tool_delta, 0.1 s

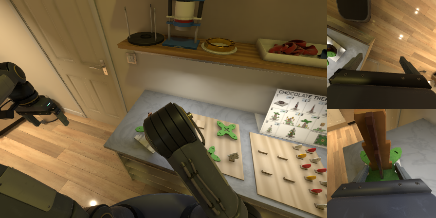R -69 619 455, -59 64 49, 64 0 77, 77. L -472 421 334, 0 100 0, -100 0 -3, 110. Base. Camera 1585, 0 71 70, 100 0 0

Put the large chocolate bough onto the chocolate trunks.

R498499501500500500495 L500500500 B500500500
